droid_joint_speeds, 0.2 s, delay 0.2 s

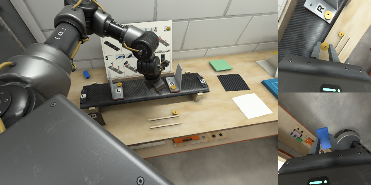R joints 78 56 -96 80 -73 -4 7, 512 -488 65, 0 0 -100, -96 -28 0, 31. L joints 95 39 -112 118 -59 -20 -42, 515 219 147, 31 -15 -94, -44 -90 0, 27. Torso joints 810. Base. Head 36 52. Camera 111 45 679, 50 36 -79, 59 -81 0

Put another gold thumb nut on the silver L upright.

[0.00, 0.01, 0.00, 0.02, 0.00, -0.01, 0.01, 0.99, 0.00, -0.01, 0.01, -0.02, 0.00, 0.01, -0.01, 1.00, 0.000, 0.000, 0.000, 0.02, 0.00, 0.00]
